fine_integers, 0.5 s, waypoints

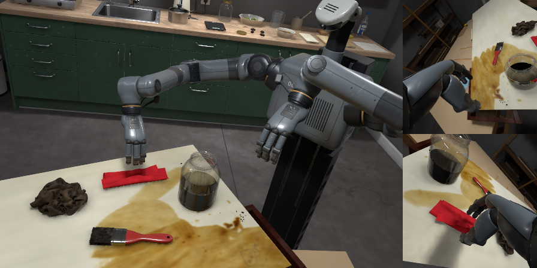R 554 -354 991, -4 -7 -100, 53 84 -8, 52, tips 17 13 124, 27 80 124, 6 83 125, -16 81 121. L 440 46 1188, -1 0 -100, -100 -5 1, 58, tips 17 -10 124, 27 -84 125, 6 -84 125, -16 -84 121. Camera 1177 343 1684, -69 -49 -53, -65 75 14
55368,-35439,99064,-8716,-29967,1280,5225,1711,1260,12375,2658,8006,12446,560,8264,12462,-1562,8090,12127,43992,4635,118816,22666,-21653,-20,5785,1683,-964,12371,2694,-8398,12469,560,-8399,12479,-1590,-8391,12084

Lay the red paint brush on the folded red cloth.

56962,-32307,99904,-8784,-30200,-39,5422,1713,1124,12375,2654,8164,12447,560,8197,12464,-1563,8201,12127,44006,4611,118814,22661,-21655,-19,5766,1684,-936,12346,2662,-8378,12436,560,-8394,12483,-1590,-8322,12072
